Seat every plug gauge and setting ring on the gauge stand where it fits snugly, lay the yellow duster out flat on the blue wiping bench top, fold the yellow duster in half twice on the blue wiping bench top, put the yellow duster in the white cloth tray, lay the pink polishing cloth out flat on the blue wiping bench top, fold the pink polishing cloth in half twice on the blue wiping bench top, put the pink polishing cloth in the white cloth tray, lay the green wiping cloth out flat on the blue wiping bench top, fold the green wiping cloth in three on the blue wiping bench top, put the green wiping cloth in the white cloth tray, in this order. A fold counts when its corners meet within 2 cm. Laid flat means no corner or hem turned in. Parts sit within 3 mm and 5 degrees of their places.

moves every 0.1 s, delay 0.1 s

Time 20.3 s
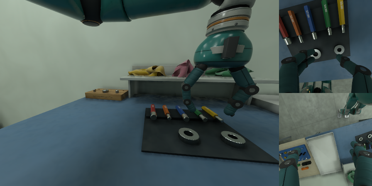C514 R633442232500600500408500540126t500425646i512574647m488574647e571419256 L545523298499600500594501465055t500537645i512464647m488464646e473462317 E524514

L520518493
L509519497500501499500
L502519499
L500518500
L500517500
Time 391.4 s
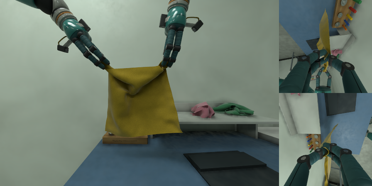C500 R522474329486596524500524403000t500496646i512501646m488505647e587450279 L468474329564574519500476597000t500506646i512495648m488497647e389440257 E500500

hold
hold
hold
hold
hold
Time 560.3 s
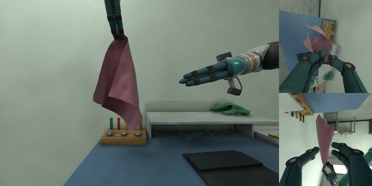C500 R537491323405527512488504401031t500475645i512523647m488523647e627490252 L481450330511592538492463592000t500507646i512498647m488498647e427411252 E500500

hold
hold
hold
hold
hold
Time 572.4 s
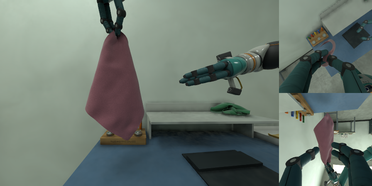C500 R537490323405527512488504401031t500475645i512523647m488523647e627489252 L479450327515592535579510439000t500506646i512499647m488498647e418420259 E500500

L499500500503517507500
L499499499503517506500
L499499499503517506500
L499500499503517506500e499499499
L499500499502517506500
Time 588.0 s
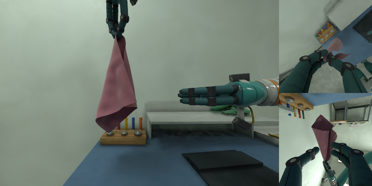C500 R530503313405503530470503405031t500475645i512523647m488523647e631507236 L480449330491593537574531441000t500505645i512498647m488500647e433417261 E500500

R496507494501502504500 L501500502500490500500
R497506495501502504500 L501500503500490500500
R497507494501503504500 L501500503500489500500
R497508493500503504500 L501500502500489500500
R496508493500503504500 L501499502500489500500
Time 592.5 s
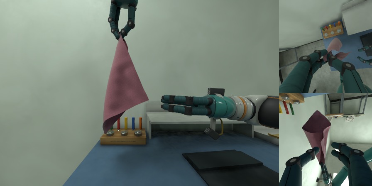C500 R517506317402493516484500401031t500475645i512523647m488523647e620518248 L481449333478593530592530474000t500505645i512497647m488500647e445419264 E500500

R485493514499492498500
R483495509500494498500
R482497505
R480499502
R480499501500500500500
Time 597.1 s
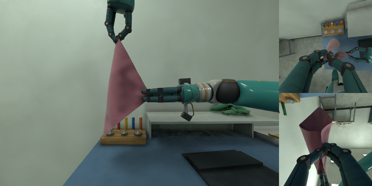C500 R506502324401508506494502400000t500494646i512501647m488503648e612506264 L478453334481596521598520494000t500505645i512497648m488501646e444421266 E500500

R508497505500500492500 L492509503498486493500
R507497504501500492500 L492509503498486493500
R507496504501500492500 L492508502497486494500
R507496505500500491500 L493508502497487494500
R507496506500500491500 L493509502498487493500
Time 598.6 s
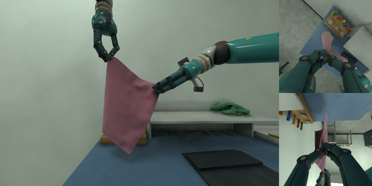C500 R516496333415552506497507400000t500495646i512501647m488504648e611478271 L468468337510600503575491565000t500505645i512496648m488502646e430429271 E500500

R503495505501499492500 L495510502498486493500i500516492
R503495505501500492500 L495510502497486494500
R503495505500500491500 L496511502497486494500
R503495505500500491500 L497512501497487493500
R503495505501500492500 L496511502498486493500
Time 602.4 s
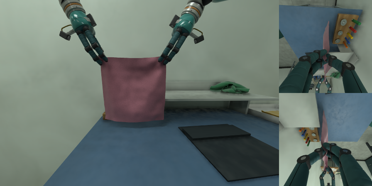C512 R523489342450586506503508400000t500495646i512501647m488504648e594456279 L465489340543590509497491600000t500505645i512496648m488502646e406434268 E500511

R501524495 L500523496
R501523491 L500521491
R500521488 L500520487e491499494
R500520486501500500500 L500519485501500500500
R501518484 L500518484
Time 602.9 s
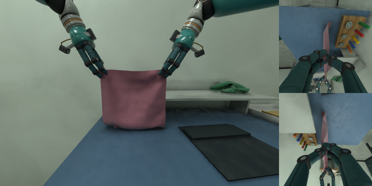C512 R523501337450586506503509400000t500495646i512501647m488504648e600461277 L465500335543590509497491600000t500505645i512496648m488502646e402435266 E500511

R501515483501500500500e515501491 L500516483501500500500
R501517482501500500500 L500517482501500500500
R501518481 L500518481501500500500
R502516481501500500500 L500517481502500500500
R501515481502499500500 L500517481
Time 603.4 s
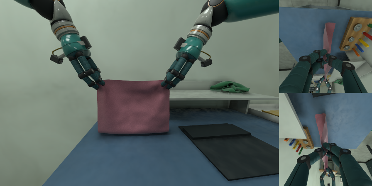C512 R524508328450586508503511401000t500495646i512501647m488504648e607462273 L466508326543589511497489599000t500505645i512496648m488502646e397434263 E500511

R501516482 L500517482501500500500
R500516483501500500500 L500517483502500500500
R500517483502500500500 L500517483
R500517483 L500515482501500500500
R501518482502500501500 L500515482502500500500
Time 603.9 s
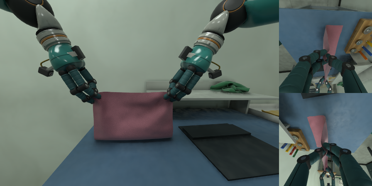C512 R524517319450586511503514401000t500495646i512501647m488504648e613464269 L466517317543589514497486599000t500505645i512496648m488502646e393435260 E500511

R501518482 L500515482e499495495
R500517482501500500500 L500516482502500500500
R500516483502500500500 L501517483e498500498
R501519483 L501520483501500500500e496506501
R500518484502500500500 L502519484502499500500e496507501
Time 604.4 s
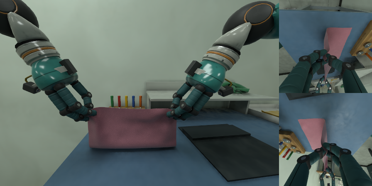C512 R524527309449585514503517402000t500495646i512501647m488504648e617467264 L466527307543589517497483598000t500505645i512496648m488502646e392434258 E500511

R499517485 L502518484e496507502
R500516484502500500500 L501517483502500500500e497506501
R501520483501500500500 L500521481501500500500e496510503
R501514484503500500500 L501515482502500500500e494510500
R501521481 L500520481501500500500e492518503
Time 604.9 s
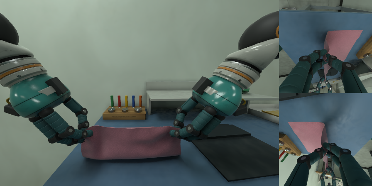C512 R525538300450585517503521402000t500495646i512501647m488504648e621471261 L467538297543588520497479598000t500505645i512496648m488502646e390439259 E500511

R500517482502500500500 L501517484502500500500
R500518482 L501517484
R501516482501500500500 L501516483502500500500
R502517482501500500500 L501517483
R501516482 L500518483
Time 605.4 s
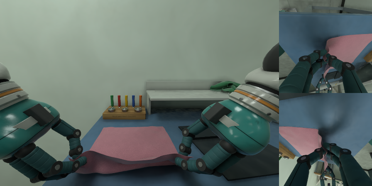C512 R525545291449584519503523403000t500495646i512501647m488504648e623475259 L467545289543588523497476597000t500505645i512496648m488502646e386447259 E500511

R501514482501500500500e503508496 L500516484501500500500
R500512485 L500512486
R500508489 L500507489
R500504494 L500503494
R500501498
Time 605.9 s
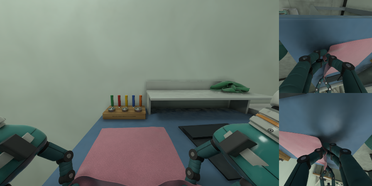C512 R525551283449584520503524403000t500495646i512501647m488504648e625480257 L467551282543587524497475597000t500505645i512496648m488502646e382457260 E500511

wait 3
E500501
E500513
E500537
E500563
E500576
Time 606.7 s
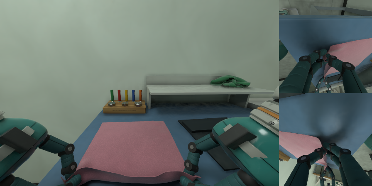C515 R525550283450584521500524403000t500495646i512501647m488504648e624479255 L467550283543587522499475597000t500505645i512496648m488502646e381456263 E500516

E500565
hold
hold
hold
hold
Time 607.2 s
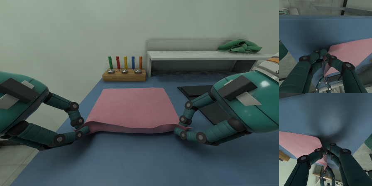C532 R525545283450584520501524403000t500495646i512501647m488504648e624473256 L467545282543587523498475597000t500505645i512496648m488502646e382450261 E500531

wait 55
Rt500516491i500489494m500485492 Lt500486493i500515492m500508495
Rt500507495i500498497m500494495 Lt500494496i500506495m500500498
Rt500494498i500510499m500507497 Lt500507499i500494497m500487500
Rt500486499i500516500m500513498 Lt500514501i500487499m500483501
Rt500484501i500517501m500514499 Lt500516502i500487500m500480502
Ri500512501m500510501 Lt500512501i500490500m500486501
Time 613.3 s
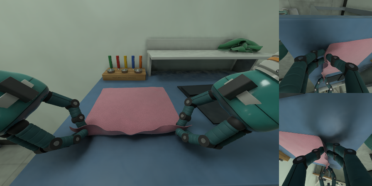C532 R525545283450584520501524403013t500484645i512514646m488514646e624473256 L467545282543587523498476597012t500516645i512486647m488487646e382450261 E500531

Rt500496501i500505501m500504501 Lt500504500i500496500m500494500
Ri500501500 Li500499500m500499500
Rt500501500 Lt500499500
hold
R500500499499500500500 L500500499499500500500m500501500
R501500496497500500500 L500500495497500500500
R501500492495500500500 L499500492495500500500e503492500
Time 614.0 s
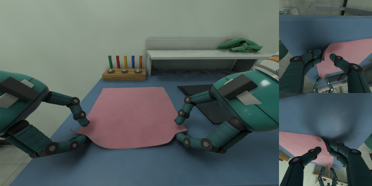C532 R525545283450584520501524403021t500481646i512518647m488518647e624473256 L467545282543587522498476597021t500520645i512482647m488481646e382450261 E500531

R501500489493500500500 L500499489493500499500
R501499488491500500500 L500499487491500499500
R502499487490500499500 L500501486490500500500
R501496489491500499500 L500497489491500501500
R500492493493500497500 L499492493493500502500
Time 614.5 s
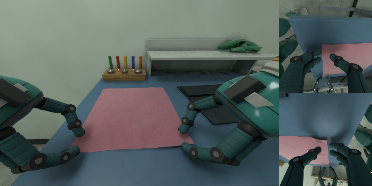C532 R530543283450586508502511401021t500481646i512518646m488518647e628470262 L471543281544589511497489599020t500519645i512482647m488482646e388444267 E500531

R501488497496500496500 L498488497496500503500
R501486500498500495500 L499486501498500504500e502488497
R501485502500500495500 L499486503499500504500
R500485504500500495500 L499486504500500504500
R501486504500500495500 L499486504500500504500
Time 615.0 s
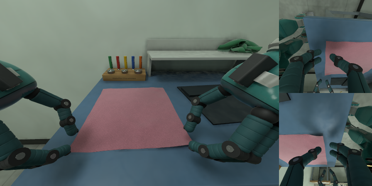C532 R530536281457590503502504400021t500481646i512518646m488518647e626464265 L470537280538592504497496600020t500519645i512482647m488482646e390436265 E500531

R502488503500500495500 L498488502500500503500
R501491502 L498492501500500502500
R500495501500500499500 L499496501
hold
hold
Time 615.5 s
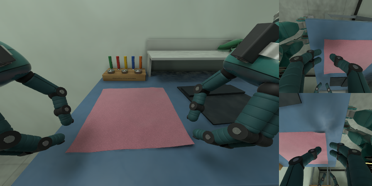C532 R531532282462593503502504400021t500481646i512518646m488518647e624461266 L469532281534594504497496600020t500519645i512482647m488482646e391433264 E500531

R500501504500500498500t500499500i500501500m500501500 L500500504500500501500t500502500i500498500m500498500
R499501509500500496500t500490500i500510500m500510500 L500500509500500503500t500510500i500490500m500490500
R497501518499500494500e486496516 L501500516499500505500
R496501525499499492500 L502500522498499507500t500507500i500493500e520492515
R496500529499499491500i500503500 L502500527498499509500
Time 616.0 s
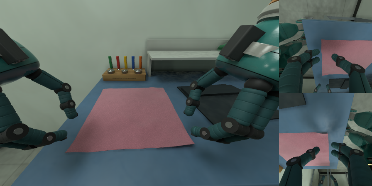C532 R530532288469595502502503400037t500472646i512526647m488526647e619460272 L469532286529596503497497600037t500528645i512474647m488474646e396431269 E500531

R496498530499500490500 L502499530499499509500
R497500530499500489500 L502501530499499509500
R497502529500499490500 L502503530498499509500
R497506530500499491500 L502506530498500508500
R497511530499500492500 L502509529499500507500
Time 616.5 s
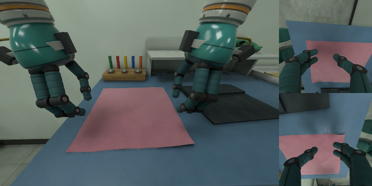C532 R529532302485599500504500400040t500471646i512528647m488528647e608459280 L470532300514599501496500600040t500529645i512472647m488472646e406431276 E500531

R497514528499500493500 L502512526499500506500
R497514525500500494500 L502513523498500505500
R497511518500500496500 L501511517499500503500
R498508511500500498500 L500507511500500502500
R499504505
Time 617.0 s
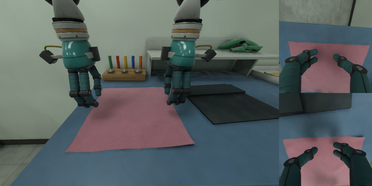C532 R528538316497600498504498400040t500471646i512528647m488528647e596462287 L471538313504600497496503600040t500529645i512472647m488472646e416437284 E500531

L500501501
hold
hold
R500503500 L500503500
R500506500 L500506501e504501502
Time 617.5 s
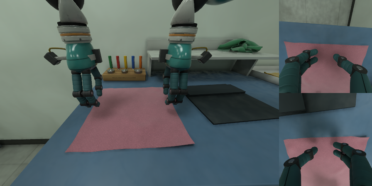C532 R527540317497600498504498400040t500471646i512528647m488528647e595463288 L471539314503600498496503600040t500529645i512472647m488472646e416437284 E500531

R500508500 L499509501
R500510499 L499510501
R499512499 L499512500
R499512500 L499511501
R500509501 L500509500
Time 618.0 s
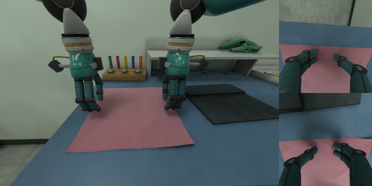C532 R527545317497600498504498400040t500471646i512528647m488528647e594466288 L470545315503600498496503600040t500529645i512472647m488472646e418440286 E500531

R500507500 L500507500
L500504500
R500503499
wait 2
R500504499 L499504499
hold
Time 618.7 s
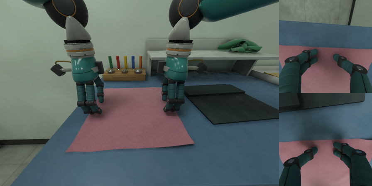C532 R527547317497600498504499400040t500471645i512528646m488528647e594467288 L470547315503600498496502600040t500529645i512472646m488472646e418441286 E500531

hold
Rt500505500i500496500m500494500 L499504499t500496500i500505500m500505500
L499504498
R500505500i500496500
Rt500505500i500496501m500494500 Lt500496500i500504500m500504500
Rt500505500i500496501m500494500 L500504499t500496500i500504500m500504500
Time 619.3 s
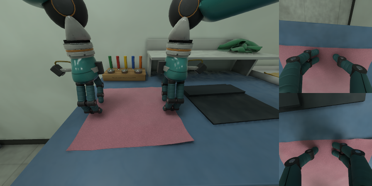C532 R527547318497600499504499400033t500473645i512524646m488523647e594467288 L470547315503600498496502600034t500528645i512476646m488477646e418441286 E500531

R501505498t500505500i500496501m500494500 Lt500496500i500504500m500504500
R501505499t500505500i500496500m500494500 Lt500496500i500504500m500504500
Rt500505500i500495500m500494500 Lt500496500i500504500m500504500
Rt500505500m500494500 Lt500496500m500504500
R500505499t500505500i500496501m500494500 Lt500501500i500503501m500504500
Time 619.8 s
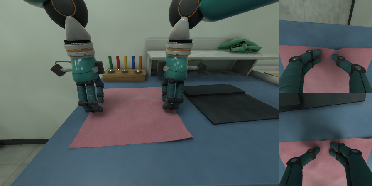C532 R527546318497600499504499400022t500478646i512518646m488515647e594467288 L470546315503600499496501600026t500525645i512481646m488482646e419441286 E500531

Rt500505500i500496501m500494500 Lt500501500i500503501m500504500
Rt500505500i500496501m500494500 Li500504500m500504500
Rt500505500i500495500m500494499 Li500504500m500504500
Rt500505500i500495500m500494499 Li500504500m500504500
Rt500505500i500495500m500494500 L499504500t500501500m500505500
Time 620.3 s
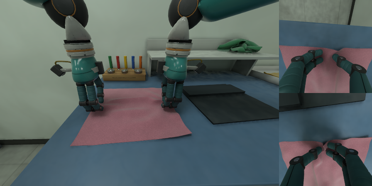C532 R527546318497600499504499400009t500483646i512511646m488507647e594467289 L470546315503600498496502600022t500526645i512486646m488488646e418441287 E500531

Rt500505500i500496500m500495500 Li500503500
Rt500506500i500496500m500496500 Li500503501m500505500
Rt500506500i500496501 Li500503501m500504500
Rt500506500i500496501 Li500503501m500504500
R500505498t500506499i500495500 Li500503501m500505500
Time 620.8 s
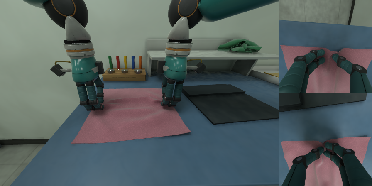C532 R527546318497600499504499400000t500488646i512506647m488502647e594467288 L470547315503600498496502600017t500527645i512491646m488494646e418441286 E500531

Rt500507499 Li500503501
Rt500504498i500498499m500496499 Li500503501m500504500
Rt500508497i500495498m500494498 Li500504501
Rt500511495i500492497m500491496 Li500503501
Li500499501
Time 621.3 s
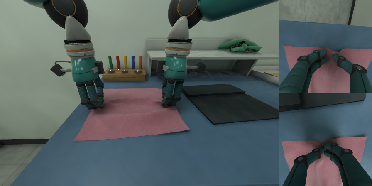C532 R527546318497600499504499400000t500489646i512504647m488502648e593467289 L470547315503600498496502600011t500527645i512497646m488499646e418441287 E500531

Ri500493497 Lt500496500i500500499m500503499
Lt500493499i500502499m500505498
Rt500514494i500491496m500490495 Lt500489497i500506497m500508496
R501505498t500517492i500488494m500487493 Lt500486496i500509496m500509495
R501504498 Lt500488496i500508496
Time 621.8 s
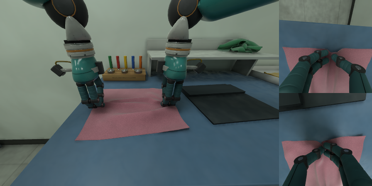C532 R527546318497600499504499400000t500490646i512502647m488501647e593467288 L470547315503600499496502600003t500522644i512500645m488504645e418441286 E500531

Re499498500 L500502500i500506498
Lt500491497
R501503498t500517492 L499502501
hold
Lm500506497
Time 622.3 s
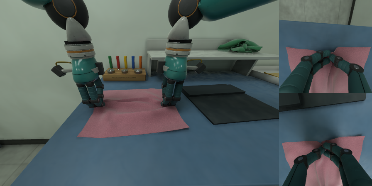C532 R527546318497600499504499400000t500490646i512502646m488501647e593466288 L470547315503600498496502600000t500517643i512505644m488505644e418442286 E500531

hold
Li500505497
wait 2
R501499499 L500497500
R501495500 L500493500
R500490501 L500489501
R499488501 L500488501
R499488501 L501487501
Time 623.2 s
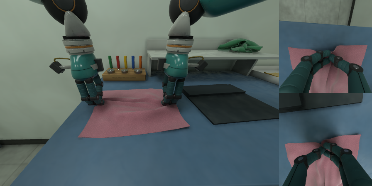C532 R527544317497600498504498400000t500490646i512502646m488501647e594465288 L470544315503600498496502600000t500517643i512505643m488505644e418440286 E500531

R500488501 L501488501
R500489501 L500489501
R501491501 L499491501
R501495501
hold
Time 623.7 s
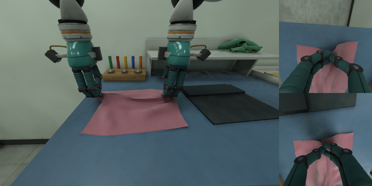C532 R527538318497600498504498400000t500490646i512502646m488501647e594462288 L470538316503600498496502600000t500517643i512505643m488505644e416437284 E500531

R500501500
hold
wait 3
R500502500
hold
hold
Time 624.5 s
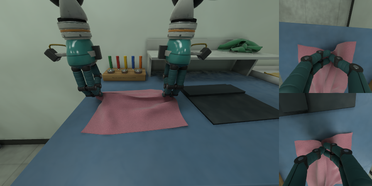C532 R527538318497600498504498400000t500490646i512502646m488501647e594462288 L470538316503600498496502600000t500517643i512505643m488505644e416437284 E500531

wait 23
Li500506498
hold
hold
Lt500492497
hold
hold
hold
hold
hold
hold
hold
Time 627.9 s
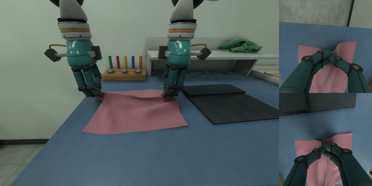C532 R527538318497600498504498400000t500491646i512502646m488501647e594462288 L470538316503600498496502600000t500516643i512505644m488506644e416437284 E500531

hold
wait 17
R500496500501501500500 L499496502
R500491500501502500500 L499491504501501500500
R501485501502503500500 L499485506503502500500
R501482502503503500500 L500483506503503500500
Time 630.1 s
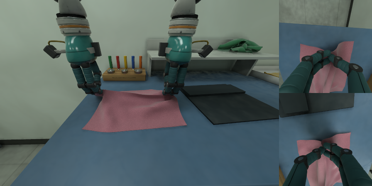C532 R527534318497600500502500400000t500490646i512502646m488501647e595460287 L470534317503600499498501600000t500516643i512505644m488506644e416435283 E500531

R501480503503503500500 L500480507503504500500
R501481504502503500500 L500481507503504500500
R501482504502504500500 L501482509503504500500
R501483504503504500500 L501482512503504500500
R501484504503504500500 L502484514503504500500
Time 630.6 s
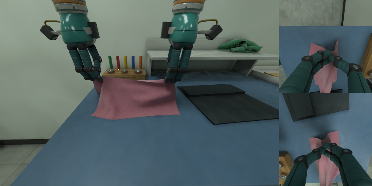C532 R528525320497600504496504400000t500491646i512502646m488501647e596455286 L470525321504600504504496600000t500516643i512505644m488506644e415431281 E500531

R501484505503504500500 L503486515503504500500
R501486507502504500500 L503487515503504500500e505495500
R501488508502504499500 L503486515502504500500
R502488508503505499500 L503487516502504500500
R503488507503505500500 L503488516503504499500
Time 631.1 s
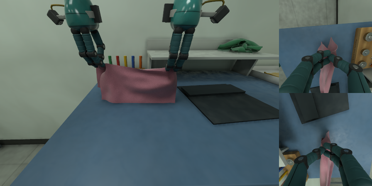C532 R528517324498599510487510401000t500491646i512502646m488501647e596450286 L472516331504599509513490599000t500516643i512505644m488506644e417429281 E500531

R504489507503504500500 L503489516503505499500
R504489508503504500500 L504489517503505500500
R504490508503505499500 L506491518503505500500
R504493508502505499500 L507492519503505499500
R504495508502505499500 L507494520503505499500
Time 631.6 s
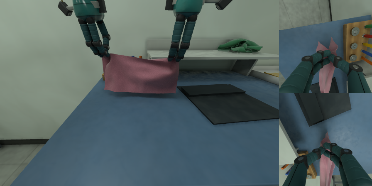C532 R531511328500599515479515403000t500491646i512502646m488501647e596447285 L475511340507599514522485597000t500516643i512505644m488506644e419430283 E500531

R505496508503505499500 L507496520503505500500
R506497508503506499500 L507497520503505500500
R506497508503505500500 L507498519503505499500
R505498507503504500500 L505499515503504499500
R504499505502503499500 L504499511503503499500
